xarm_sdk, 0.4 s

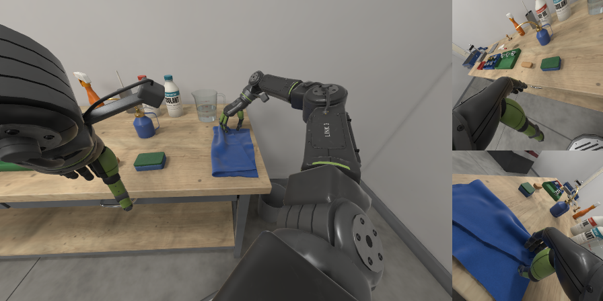R 469 -526 36, 3 2 -100, 52 85 4, 40, tips 15 19 125, 21 74 126, 4 74 125, -12 75 121, -28 77 109. L 356 -55 166, 0 0 -100, -100 0 0, 96, tips 15 12 123, 21 -106 124, 4 -106 125, -13 -107 122, -28 -104 102. Head -47 39. Camera 79 -66 394, 53 -57 -63, -73 -68 0
right.set_servo_cartesian([468.7, -526.1, 35.8, 177.9, 0.7, 148.5])
right.set_gripper_position(353)
right.move_thumb(14.6, 19.5, 124.5)
right.move_index(21.0, 74.3, 125.6)
right.move_middle(4.3, 74.4, 125.4)
right.move_ring(-12.5, 75.2, 121.2)
right.move_little(-27.7, 76.7, 109.0)
left.set_servo_cartesian([356.5, -55.2, 165.6, 180.0, 0.1, -90.0])
left.set_gripper_position(850)
left.move_thumb(15.0, 12.0, 123.1)
left.move_index(21.1, -105.6, 124.2)
left.move_middle(3.9, -106.2, 125.3)
left.move_ring(-12.6, -106.9, 121.5)
left.move_little(-28.2, -104.4, 102.2)
head.move(-47.2, 38.8)

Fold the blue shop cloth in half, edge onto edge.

right.set_servo_cartesian([469.3, -526.0, 16.6, 177.9, 0.6, 148.4])
right.move_thumb(14.7, 19.3, 124.5)
right.move_index(21.0, 73.9, 125.5)
right.move_middle(4.3, 74.5, 125.4)
right.move_ring(-12.5, 75.3, 121.2)
right.move_little(-27.7, 76.9, 109.0)
left.set_servo_cartesian([356.9, -54.9, 165.4, 179.9, 0.1, -90.0])
